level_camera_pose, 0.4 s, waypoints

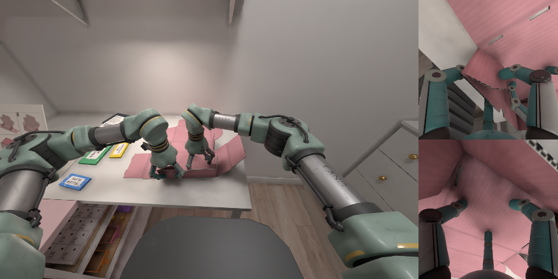R -52 500 409, -1 100 0, -100 -1 -3, 84, tips 0 -50 146, 43 25 147, -43 25 147. L -151 474 329, 7 100 0, -3 0 100, 39, tips 0 28 133, 23 -14 133, -24 -13 133. Base. Camera 517, 0 66 75, 100 0 0
R487625352499600500400499497084t500500500i500500500m500500500 L462619332507600500497500600039t500500500i500500500m500500500 B500500500

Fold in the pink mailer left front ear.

R487628352500600500400500497092t500499500i500503501m494506501 L445606332507600500497500600051t500506501i504497501m495497500 B500500499
